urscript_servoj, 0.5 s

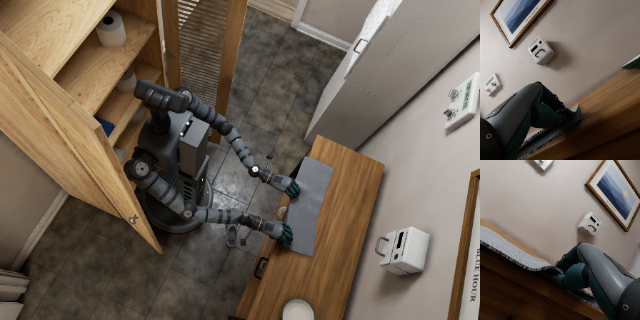R joints -49 13 -126 61 54 -32 -97, -591 -98 837, -83 4 -56, -56 3 83, 3, tips 15 35 126, 21 54 127, 3 52 127, -13 49 122, -28 49 109. L joints -57 10 -126 40 73 -24 -121, -634 140 841, -84 -3 -54, 54 2 -84, 0, tips 14 -36 126, 21 -49 125, 4 -50 126, -13 -47 122, -28 -49 109. Torso joints 604. Camera -346 549 2402, 4 -39 -92, -91 -39 13
servoj([-0.8622, 0.2248, -2.2078, 1.0596, 0.9338, -0.5623, -1.6924]) # right
rq_move(248) # right
set_thumb([0.015, 0.035, 0.126]) # right
set_index([0.021, 0.054, 0.127]) # right
set_middle([0.003, 0.052, 0.127]) # right
set_ring([-0.013, 0.049, 0.122]) # right
set_little([-0.028, 0.049, 0.109]) # right
servoj([-0.9996, 0.1703, -2.2066, 0.6926, 1.2754, -0.4105, -2.1178]) # left
rq_move(255) # left
set_thumb([0.014, -0.036, 0.126]) # left
set_index([0.021, -0.049, 0.125]) # left
set_middle([0.004, -0.050, 0.126]) # left
set_ring([-0.013, -0.047, 0.122]) # left
set_little([-0.028, -0.049, 0.109]) # left
set_torso([0.604])

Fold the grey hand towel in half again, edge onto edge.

servoj([-0.8943, 0.1982, -2.2110, 0.9826, 0.9708, -0.5315, -1.7385]) # right
rq_move(255) # right
set_thumb([0.015, 0.045, 0.123]) # right
set_index([0.020, 0.050, 0.125]) # right
set_middle([0.004, 0.050, 0.125]) # right
set_ring([-0.013, 0.052, 0.122]) # right
set_little([-0.028, 0.054, 0.109]) # right
servoj([-1.0045, 0.1778, -2.1976, 0.6764, 1.3017, -0.4056, -2.1616]) # left
set_thumb([0.015, -0.047, 0.122]) # left
set_index([0.021, -0.049, 0.124]) # left
set_middle([0.004, -0.049, 0.124]) # left
set_ring([-0.013, -0.051, 0.122]) # left
set_little([-0.028, -0.053, 0.109]) # left
